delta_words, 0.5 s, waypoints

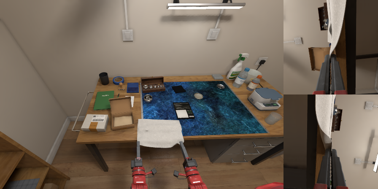R 242 738 343, -10 3 99, 0 -100 3, 2. L -22 737 343, -4 3 100, 0 100 -3, 2. Camera 1502, 0 68 73, 100 0 0

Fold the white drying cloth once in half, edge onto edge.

R right 2 up 2 near 1 cw 2 close 2 L up 2 tipaway 0 close 2
